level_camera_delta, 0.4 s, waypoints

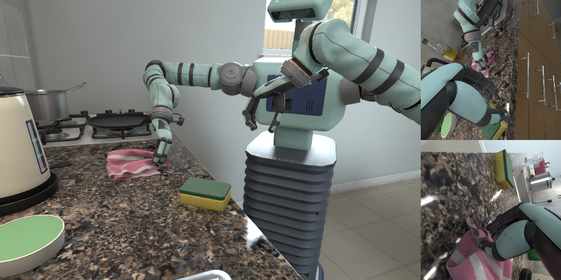R -144 249 642, -33 92 -21, 42 -5 -90, 3, tips 13 34 102, 18 49 104, 3 50 104. L 120 123 545, -8 99 -8, 88 4 -48, 26, tips 13 -20 104, 17 -59 106, 4 -59 106. Camera 266, 1 28 96, 100 -2 0

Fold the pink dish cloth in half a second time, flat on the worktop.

R498491500500500500497t501508497i499493498m500496499 L500500500500500500501t500500500i500500500m500500499
